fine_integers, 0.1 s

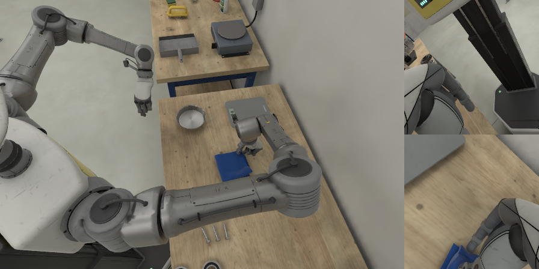R 594 -327 937, -29 23 -93, 72 -59 -37, 9, tips 16 33 134, 17 68 135, 7 47 80, -11 43 71. L 472 120 1049, -3 -2 -100, 86 50 -4, 25, tips 14 -22 134, 17 -79 136, 7 -47 80, -11 -43 71. Camera 140 -428 1807, 42 30 -86, 58 -82 0
59372,-32693,93670,-25227,-11958,2281,859,1563,3284,13422,1653,6811,13522,697,4715,7993,-1067,4339,7112,47198,12014,104894,-15579,-27097,533,2496,1390,-2215,13414,1657,-7936,13557,700,-4727,8032,-1112,-4308,7084

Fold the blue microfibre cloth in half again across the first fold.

59572,-32872,94058,-25232,-11951,2269,1209,1563,2984,13422,1653,7211,13522,692,4713,8069,-1069,4316,7118,47182,11998,104905,-15579,-27098,538,2516,1368,-2197,13413,1652,-7942,13554,621,-4717,8046,-1115,-4362,7045
